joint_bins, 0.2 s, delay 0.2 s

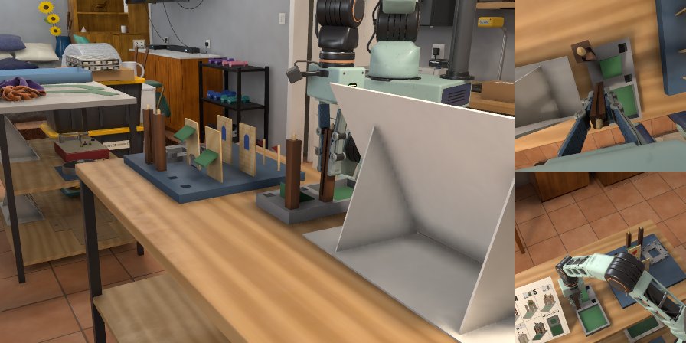R joints -26 42 -14 95 12 45 25, 543 142 923, 1 -1 -100, -31 -95 1, 19. Torso joints 405. Base. Camera 1335 655 1183, -72 -63 -29, -66 75 1

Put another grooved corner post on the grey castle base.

129 130 128 128 128 127 127 0 128 128 128 128
